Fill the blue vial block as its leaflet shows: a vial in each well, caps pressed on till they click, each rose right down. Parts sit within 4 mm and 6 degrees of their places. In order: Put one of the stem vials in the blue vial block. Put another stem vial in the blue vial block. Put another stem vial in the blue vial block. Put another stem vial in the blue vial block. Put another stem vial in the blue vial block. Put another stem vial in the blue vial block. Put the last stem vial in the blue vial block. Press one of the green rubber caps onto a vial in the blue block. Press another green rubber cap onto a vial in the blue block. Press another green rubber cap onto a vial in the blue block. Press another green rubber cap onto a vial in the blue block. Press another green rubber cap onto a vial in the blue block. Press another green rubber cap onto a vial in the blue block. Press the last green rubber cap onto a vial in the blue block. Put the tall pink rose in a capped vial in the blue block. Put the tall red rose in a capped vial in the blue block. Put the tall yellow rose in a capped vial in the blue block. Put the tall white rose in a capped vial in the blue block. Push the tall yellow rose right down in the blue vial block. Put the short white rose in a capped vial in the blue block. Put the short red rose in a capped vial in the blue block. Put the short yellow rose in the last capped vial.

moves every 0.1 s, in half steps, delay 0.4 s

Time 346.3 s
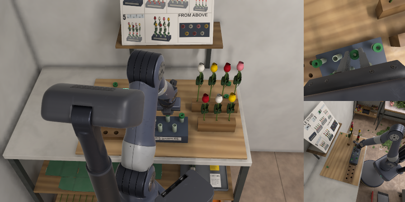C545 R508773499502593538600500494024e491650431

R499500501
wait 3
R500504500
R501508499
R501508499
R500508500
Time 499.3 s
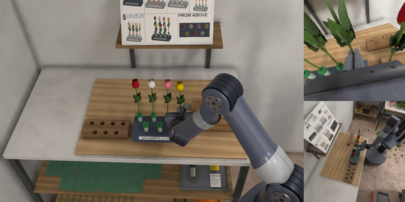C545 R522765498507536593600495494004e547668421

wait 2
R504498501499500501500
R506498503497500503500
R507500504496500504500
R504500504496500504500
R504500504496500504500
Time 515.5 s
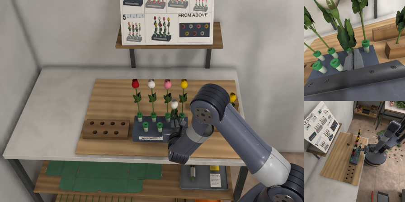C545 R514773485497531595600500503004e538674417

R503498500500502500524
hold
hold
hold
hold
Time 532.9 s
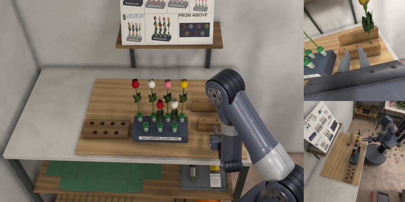C545 R564773476497529596600500503024e551674434

R515512533
R504510524
R500506514
hold
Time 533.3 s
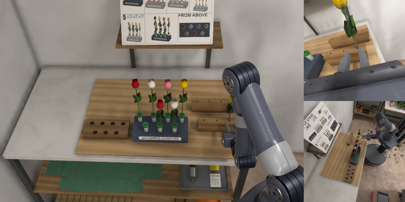C545 R576776482496529596600500504024e566678448

hold
hold
hold
R500498497
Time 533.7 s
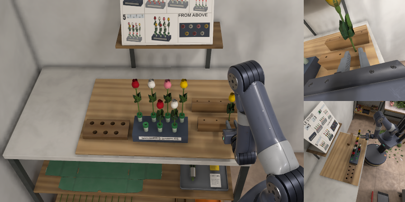C545 R577778487496529596600500504024e571680451

hold
R500500497
hold
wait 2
R500498506
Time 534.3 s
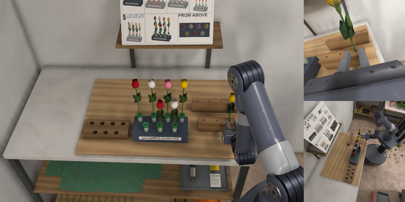C545 R577778486496529596600500504024e571680451

R500498511
R501500521
R501502530
R501502535
R501500533
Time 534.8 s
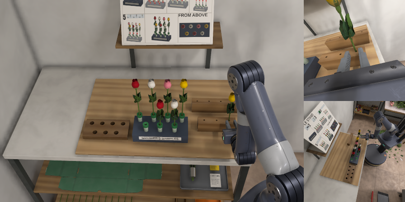C545 R577778487496529596600500504024e571679451

R500498523
R501498513
R500498506
hold
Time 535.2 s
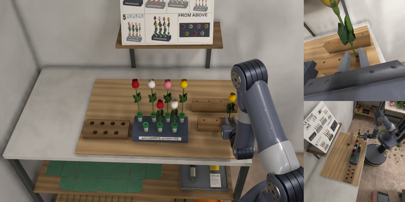C545 R576779494496529596600500504024e573679451

hold
hold
R501500499500498500476
hold
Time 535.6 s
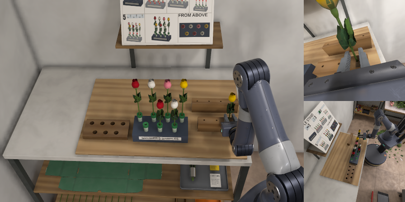C545 R576778497496529596600500504024e575678451

R501498499500500500500
hold
hold
hold
hold
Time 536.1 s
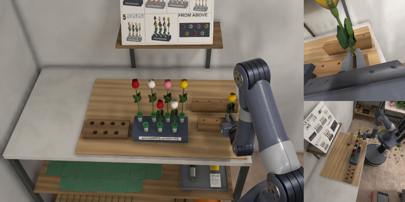C545 R576778497495529596600500505007e575678451

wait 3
R500488500
R500476500
R500454500
R501438501
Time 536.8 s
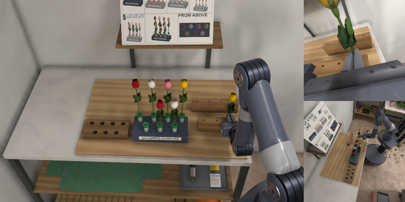C545 R576778497496529596600500505004e575678451

R501426501
R499426499
R490436490
R481450480
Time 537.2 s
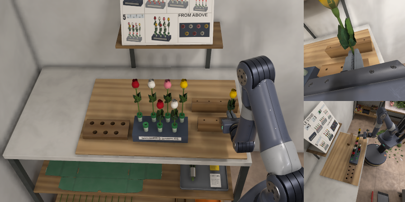C545 R576771497496529596600500505004e577672447

R468466467500502500500
R457480458
R448488452
R446488452
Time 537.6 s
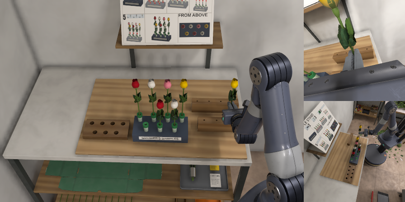C545 R575757496496529596600500505004e581657432

R444490457500502500500
R440496461
R434498469
R431498478
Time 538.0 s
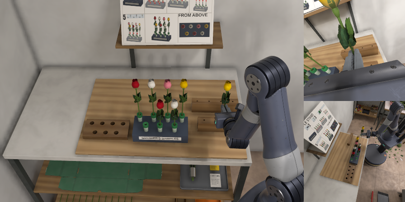C545 R565753486496529596600500504004e575652421

R430496482
R430494482
R431494483
R432496485
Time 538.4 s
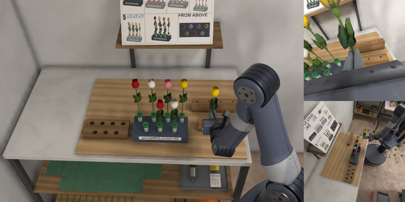C545 R551752478497529596600500503004e566652412

R430496485
R428496483
R428496486
R427498490
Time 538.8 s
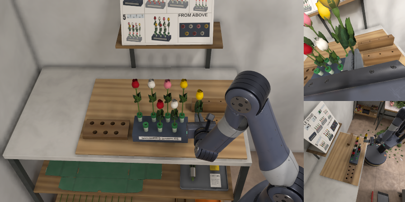C545 R536751474498529596600500503004e559652406

R425498497
R425500500
R428498503
R428496506
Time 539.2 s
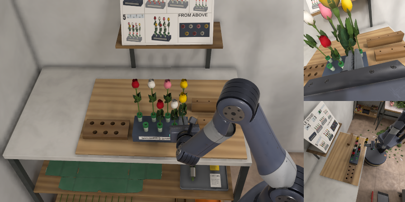C545 R520750470498529596600500503004e553655401

R429496513
R432498516
R436498523
R444498532
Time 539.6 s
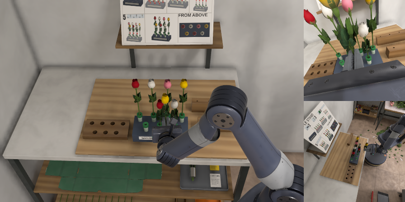C545 R503750470498529596600500503004e546659400

R458496543503498500500
R474496550
R491500554503500500500
R499506551
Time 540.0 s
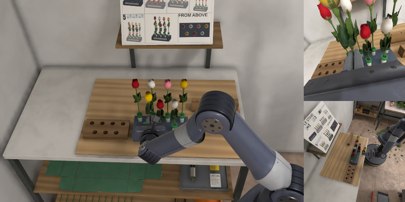C545 R488750474498529596600500502004e539665401

R504514530501500501500
R504518510
R503512500
hold
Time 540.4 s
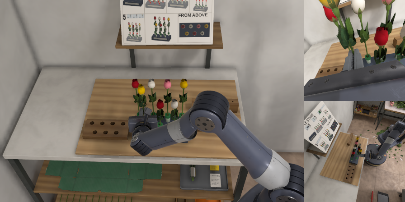C545 R482750486498528596600499502004e535671408

R504498499
hold
hold
hold
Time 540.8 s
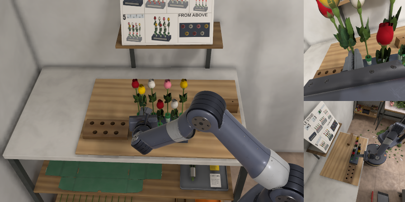C545 R482753487498527596600500503004e534673409

hold
hold
R504496501
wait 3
R503502500
R504506501
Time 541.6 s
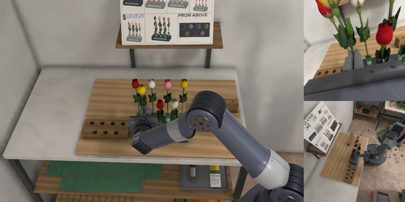C545 R482753487498527596600500503004e534673409

R504508501
R504508501
R501508501
R501510501
R503514500
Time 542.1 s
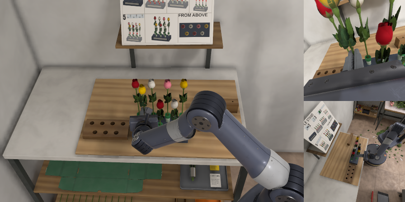C545 R483754488498527596600500503004e534673409

R503516500
hold
hold
R503498497
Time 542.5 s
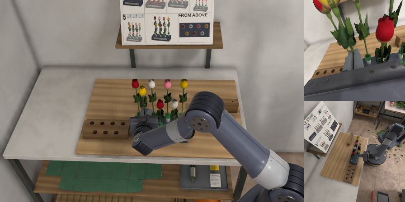C545 R483756488498527596600500503004e533675410

hold
R503498500
hold
R503504500
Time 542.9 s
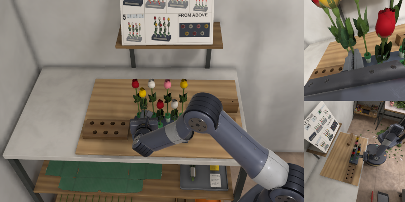C545 R483758488498527596600500503004e532676411

R500512500
R500522500
R501528501
R503530500
R504530499
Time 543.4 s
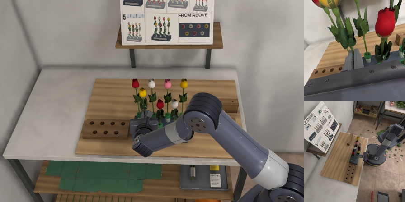C545 R483759488498527596600500503004e532676411

R503528497
R504524499
R504518501
R504514501
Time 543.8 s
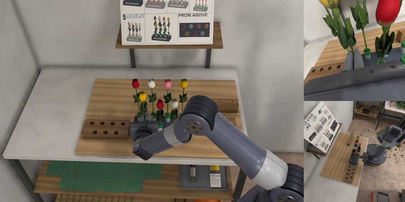C545 R482765488498527596600500503004e529680412

R503512500
R501506499
R501502499
hold
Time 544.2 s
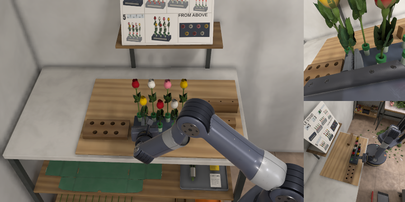C545 R483770488498527596600500503004e527684413

hold
hold
hold
R503498500500500500524
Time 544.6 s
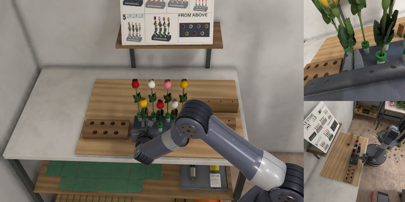C545 R483773488498527596600500503004e526686413

hold
hold
hold
hold
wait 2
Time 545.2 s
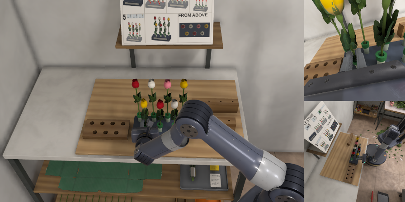C545 R483773488498527596600500503018e526686413

hold
R504498493
R503496483
R503494477
